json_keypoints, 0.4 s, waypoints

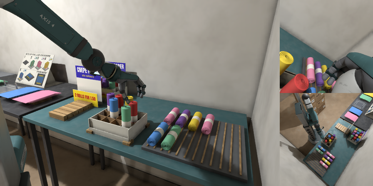R 144 -508 177, 1 -27 -96, 17 -95 27, 44, tips 15 17 124, 21 77 126, 4 76 126. Base. Camera -492 -233 432, 86 -41 -32, -43 -90 0
{"arm": {"points": [143.0, -476.1, 293.0, 139.1, -477.7, 168.8, 149.7, -538.9, 186.0], "thumb": [14.9, 17.0, 124.3], "index": [21.0, 76.6, 125.5], "middle": [4.3, 76.4, 125.8]}, "base": [0.0, 0.0, 0.000]}

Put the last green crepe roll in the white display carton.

{"arm": {"points": [64.5, -504.9, 276.9, 98.3, -503.6, 157.1, 80.7, -565.8, 169.6], "thumb": [14.9, 16.0, 124.3], "index": [21.0, 76.8, 125.5], "middle": [4.3, 76.9, 125.8]}, "base": [0.2, 0.0, 0.000]}
